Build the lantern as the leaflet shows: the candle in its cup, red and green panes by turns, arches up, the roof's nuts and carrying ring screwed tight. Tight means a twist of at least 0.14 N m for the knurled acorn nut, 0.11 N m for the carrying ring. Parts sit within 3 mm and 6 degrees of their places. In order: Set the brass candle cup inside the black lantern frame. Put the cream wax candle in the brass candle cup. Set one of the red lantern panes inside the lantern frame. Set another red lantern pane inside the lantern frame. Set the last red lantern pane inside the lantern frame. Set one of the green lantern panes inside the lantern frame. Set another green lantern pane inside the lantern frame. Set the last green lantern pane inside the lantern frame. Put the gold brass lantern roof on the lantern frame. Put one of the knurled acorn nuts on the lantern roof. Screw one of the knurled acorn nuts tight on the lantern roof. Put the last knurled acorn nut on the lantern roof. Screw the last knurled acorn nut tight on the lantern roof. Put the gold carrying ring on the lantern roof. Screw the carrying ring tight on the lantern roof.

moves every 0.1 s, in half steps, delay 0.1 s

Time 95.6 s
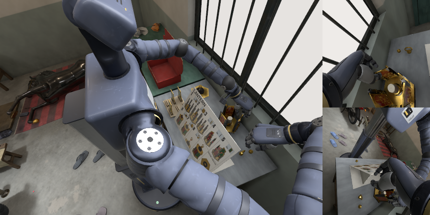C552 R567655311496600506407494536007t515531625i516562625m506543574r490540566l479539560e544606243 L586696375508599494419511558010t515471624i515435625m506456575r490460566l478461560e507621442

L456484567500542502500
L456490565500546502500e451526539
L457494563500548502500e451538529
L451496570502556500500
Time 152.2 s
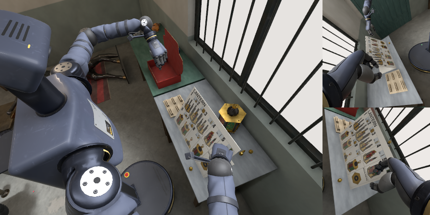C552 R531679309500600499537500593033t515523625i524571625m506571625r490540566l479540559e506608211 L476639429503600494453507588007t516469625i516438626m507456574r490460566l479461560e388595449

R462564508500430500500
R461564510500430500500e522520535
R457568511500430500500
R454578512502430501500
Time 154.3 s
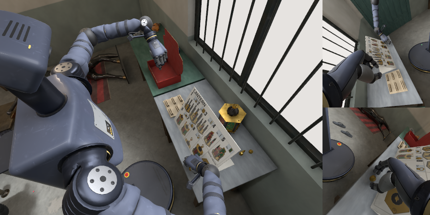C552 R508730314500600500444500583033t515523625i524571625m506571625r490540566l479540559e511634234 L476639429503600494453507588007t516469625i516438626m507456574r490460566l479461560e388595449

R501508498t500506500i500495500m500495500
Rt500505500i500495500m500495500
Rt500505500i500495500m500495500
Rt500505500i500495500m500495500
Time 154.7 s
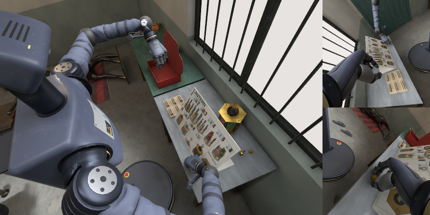C552 R508732314500600500444500583021t515529625i524565625m506565625r490540566l479540559e510636235 L476639428503600494453507588007t516469625i516438626m507456574r490460566l479461560e388595449

Rt500506500i500495500m500495500
R500498500t500503499i500499500m500499500
R502480501500504500500t501509497i499497499m500497498r500500499l500500499
R504458502500508500500t501515495i499494498m500495497r500500497l500500497
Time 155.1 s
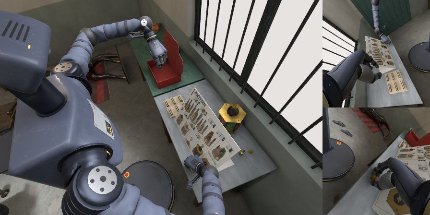C552 R508731314500600500444500583016t515531625i524562626m506561626r490540566l479540559e510636235 L476639429503600494453507588007t516469625i516438626m507456574r490460566l479461560e388595449

R509430506500518500500t501517494i498492497m500493496l501500497e513454473
R511410511500528500500r500500497e514444467
R514396512500534500500t501516495i498491497m499492497r500500497l501501498e509440463
R515394510499536502500l500500498e504444463
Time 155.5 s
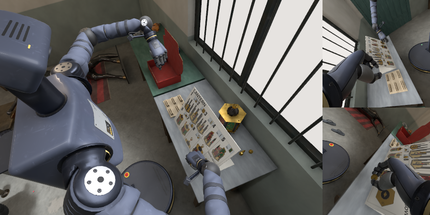C552 R510718315501600500455501589013t515533624i524562626m507561625r490540563l479540556e512627230 L476639429503600494453507588007t516469625i516438626m507456574r490460566l479461560e388595449

R517392511501538503500r500500497l500500498
R517394511502538501500r500500497l500500498
R522396515500538500500
R530400521499538502500r500501498l500501498
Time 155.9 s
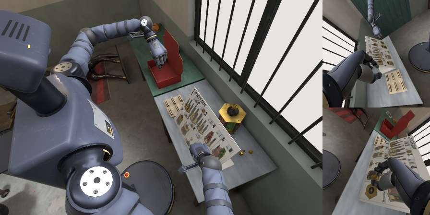C552 R514692318501600500484500599013t515533624i523561625m506561625r490540559l479540553e512616222 L476639429503600494453507588007t516469625i516438626m507456574r490460566l479461559e388595449

R541406527499538502500
R549412533500538500500
R558420539500538500500r499501499l500501499
R565428542500538500500e527484539
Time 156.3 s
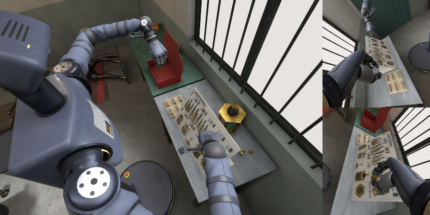C552 R523673324500600500512500599013t515533624i523561625m506561625r490541557l479541552e514611221 L476639429503600494453507588007t516469625i516438626m507456574r490460566l479461560e388595449

R572438546500536500500e531486547
R576446552500534500500r500501499e533488557
R578456553500530500500
R575466550500528500500
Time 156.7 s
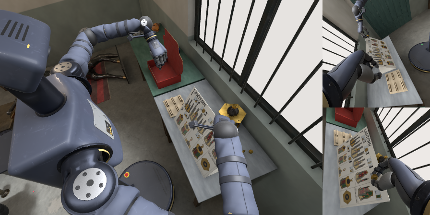C552 R539660334500600500537500593013t515533624i523561625m506561625r490542556l478542551e520608230 L476639428504600494453507588007t516469625i516438626m507456574r490460566l479461560e388595449

R560476539500522500500
R541486527501514498500
R521492513
hold
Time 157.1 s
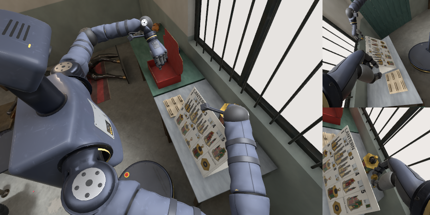C552 R550656342500600500550500587013t515533624i523561625m506561625r490542556l478542551e524608241 L476639429503600494453507588007t516469625i516438626m507456574r490460566l479461560e388595449

Rt500515495r500501500
hold
B501500500
B508500502
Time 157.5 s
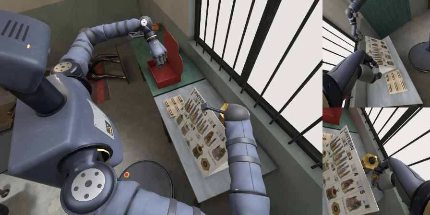C552 R551655342500600500550500587013t515533624i523561625m506561625r490543556l478542551e524608241 L476639428503600494453507588007t516469625i516438626m507456574r490460566l479461559e388595449

B522500505
B537500509
R512508507 B548501512
B554501513
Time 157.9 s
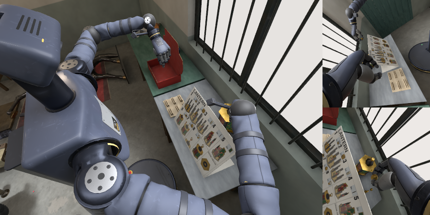C552 R559655348501600501549499587013t515533624i523561625m506561625r490543556l478542551e532608246 L483638434504600495452507588007t516469625i516438626m507456574r490460566l479461560e394595452

R506504507497500501500 B555501512
B550501510
B540501509
B526500505
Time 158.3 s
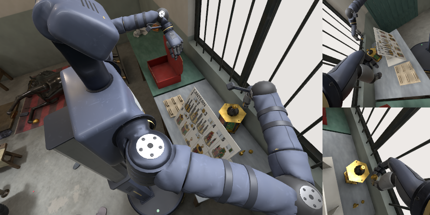C552 R577656364500600499546501589013t515533624i523561625m506561625r490543556l478542551e555608262 L498639447503600494449507586007t516469625i516438626m507456574r490460566l479461560e409595463

hold
hold
hold
R495496496
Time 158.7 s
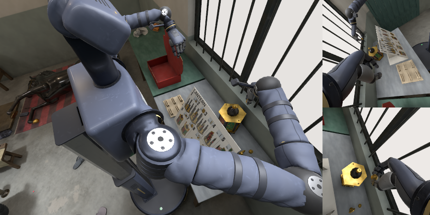C552 R582656369500600499545501589013t515533624i523561625m506561625r490543556l478542551e561608267 L502639451504600494448507585007t516469625i516438626m507456574r490460566l479461559e413595466

hold
hold
hold
hold
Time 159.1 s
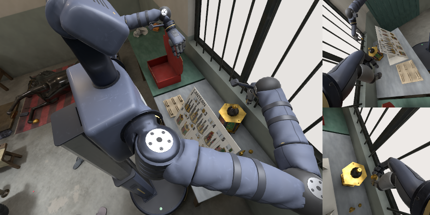C552 R582656368500600499545501589013t515533624i523561625m506561625r490543556l478542551e561608267 L502639451504600494448507585007t516469625i516438626m507456574r490460566l479461560e413595466

hold
hold
R500522500
R500546500
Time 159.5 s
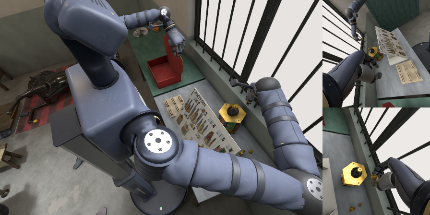C552 R581656368500600500545500589013t515533624i523561625m506561625r490543556l478542551e561608266 L502639450504600494449507585007t516469625i516438626m507456574r490460566l479461560e413595466

R499570497
R499582497
R496588498
R496586500
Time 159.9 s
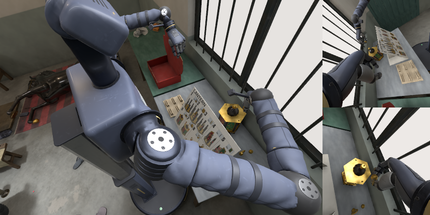C552 R581671368500600499545501589013t515533624i523561625m506561625r490543556l478542551e559614267 L502639450504600494448507585007t516469625i516438626m507456574r490460566l479461560e413595466

R497586501503502499500e490534506
R500582500
R500566500
R499548497
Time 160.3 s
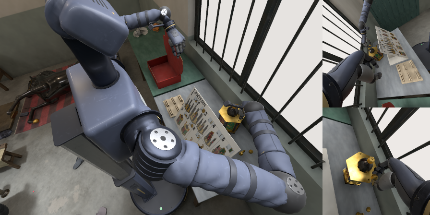C552 R581687368500600500546500589013t515533624i523561625m506561625r490543556l478542551e557621268 L502639450504600494448507585007t516469625i516438626m507456574r490460566l479461560e413595466

R501524498
hold
hold
hold
Rt500514496i499491497
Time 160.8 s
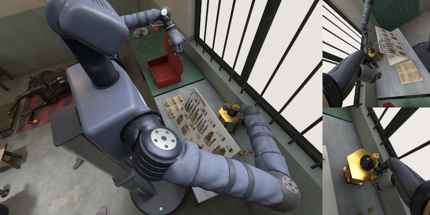C552 R581694368500600500546500589013t515533624i523561625m506561625r490543556l478542551e556624269 L502639450504600494448507585007t516469625i516438626m507456574r490460566l479461559e413595466

hold
hold
R500498500
hold
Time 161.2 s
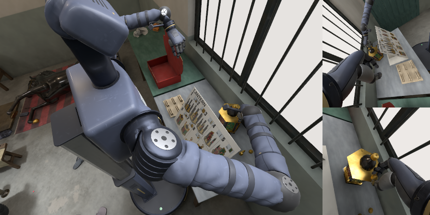C552 R581694368500600500546499589013t514532624i524560625m506561625r490543556l478542551e556624269 L502639450504600494448507585007t516469625i516438626m507456574r490460566l479461560e413595466

R500498500
hold
R500500500
R502506501
R502514501
R502516501
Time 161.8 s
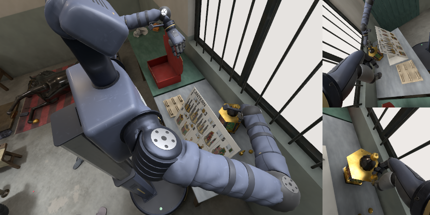C552 R581694368500600500546499589013t514532624i524560625m506561625r490543556l478542551e556624270 L502639450504600494448507585007t516469625i516438626m507456574r490460566l479461560e413595466

R500516500
hold
Rt502516495
hold
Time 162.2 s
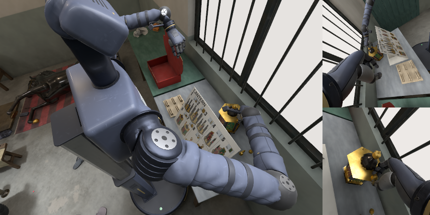C552 R581697368500600500546500589013t514532624i524560625m506560625r490543556l478542551e556626270 L502639450504600494448507585007t516469625i516438626m507456574r490460566l479461560e413595466

hold
R500500500499540502500e482536505
R500500500499580502500
R500500500500600500500
R502500501499602497500
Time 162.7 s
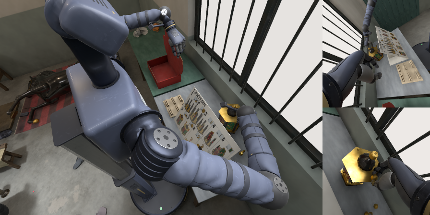C552 R581697368499600500568501573013t514532624i524560625m506561625r490543556l478542551e553632272 L502639450504600494448507585007t516469625i516438626m507456574r490460566l479461559e413595466

R502500501498602499500
R502500501498600499500e481536582
R502500501498600499500
R502500501498602499500e484516596
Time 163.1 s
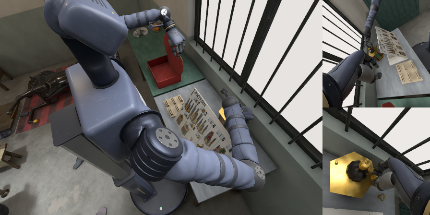C552 R582697368499600500599501517013t514532624i524560625m506560625r490543556l478542551e548642285 L502639450504600494448507585007t516469625i516438626m507456574r490460566l479461559e413595466

R502500501498602499500
R500500500498594499500
R500500500498560499500
Rt503512497i499494498m500494498
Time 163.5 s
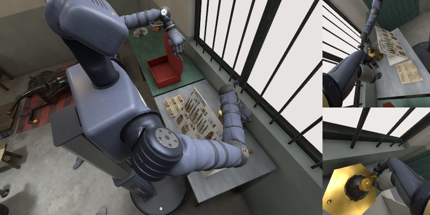C552 R582697368500600501580500440013t513532624i524560625m506560625r490543556l478542551e543646304 L502639450504600494448507585007t516469625i516438626m507456574r490460566l479461560e413595466

R501500498500498500500t501504499i499498499m500498499
R501500498500490500500t500499500i500501500m500501500
R501502498500488500500t500498500i500502500m500502500
R501502498500482500500t500497500i500503500m500504500
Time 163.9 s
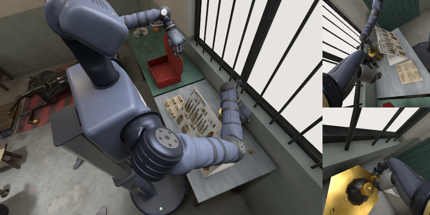C552 R582697368500600500576500435015t514531625i524561625m506561625r490543556l478542551e542646306 L502639450504600494449507585007t516469625i516438626m507456574r490460566l479461560e413595466

R501500498500454500500t500496500i500504500m500504500e517492455
R501500498500424500500t501496499i500505500m500504500r500499502l501498502
R499500497500410500500t501498499r500498506l501497503
R497500496500406500500t501500500m501502500r500499504l500498505e526474411
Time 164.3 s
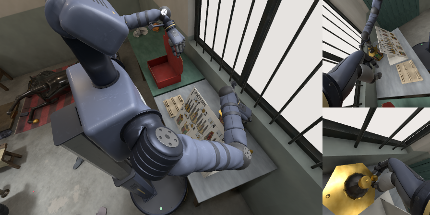C552 R582697368500600500593500463024t514526625i524565625m506565625r490543557l478541552e545644297 L502639451504600494448507585007t516469625i516438626m507456574r490460566l479461560e413595466

R498500499502404501500
R500498500501404503500t501504500i500497500m501496500r500499505l500500505
R500498500502406501500t501506500i500496500e520458430
R500498500502406501500m500495500
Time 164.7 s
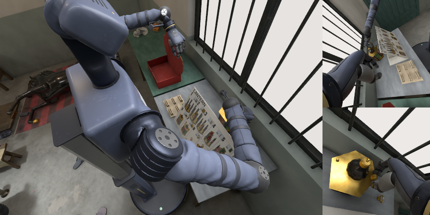C552 R582697368500600499595500532024t515527624i524566625m507566625r490541562l478539557e550638280 L502639450504600494448507585007t516469625i516438626m507456574r490460566l479461560e413595466

R501500498502404501500t500504500i500496500m500495500
R500498500502410501500t500502500i500496500m499500500e526442477
R502496501502444501500t500502499i499499500m500499499
R502498501502484501500t500508498i499497499m500496498r500500499l501500499e510480498
